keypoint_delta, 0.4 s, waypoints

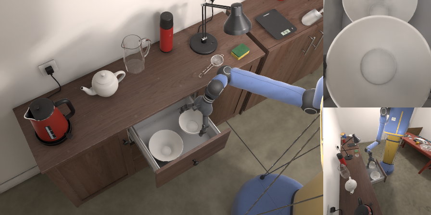R 165 1556 835, -34 91 -23, -53 1 85, 141, tips 0 -78 178, 15 84 178, -15 87 179. Camera 2310, 0 86 51, 100 0 0

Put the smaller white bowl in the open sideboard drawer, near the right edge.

R506559502490500513507498489t500523503i500476505m500487504
